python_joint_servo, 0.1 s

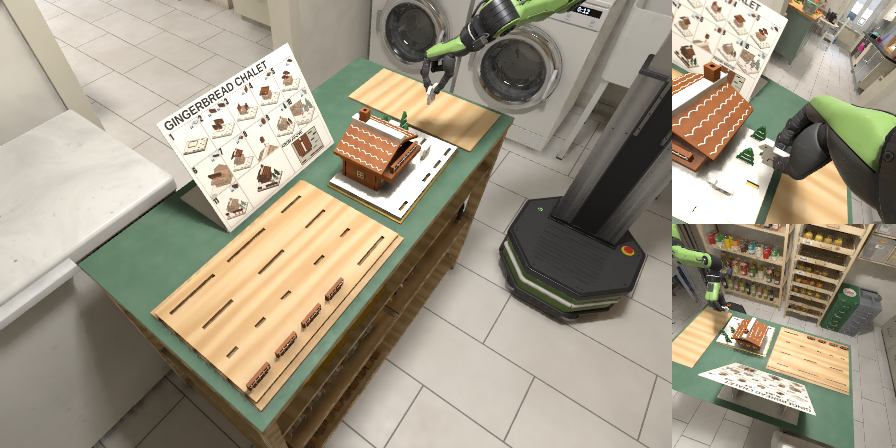R joints 22 36 74 -83 80, 528 -533 198, 16 2 -99, 6 -100 -1, 4, tips 15 35 124, 24 54 125, 7 53 126, -10 43 56. Torso joints 919. Base. Camera 1433 -138 836, -49 -39 -78, -61 79 -1
arm.servo_j([0.384, 0.633, 1.294, -1.446, 1.395])
arm.gripper.move(0.004)
arm.move_thumb(0.015, 0.035, 0.124)
arm.move_index(0.024, 0.054, 0.125)
arm.move_middle(0.007, 0.053, 0.126)
arm.move_ring(-0.010, 0.043, 0.056)
torso.move(0.919)
base.move(0.000, 0.000, 0.000)

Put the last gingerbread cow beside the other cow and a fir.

arm.servo_j([0.388, 0.635, 1.299, -1.455, 1.392])
arm.gripper.move(0.000)
arm.move_thumb(0.016, 0.046, 0.121)
arm.move_index(0.023, 0.049, 0.123)
arm.move_middle(0.006, 0.048, 0.123)
arm.move_ring(-0.010, 0.042, 0.056)
torso.move(0.899)
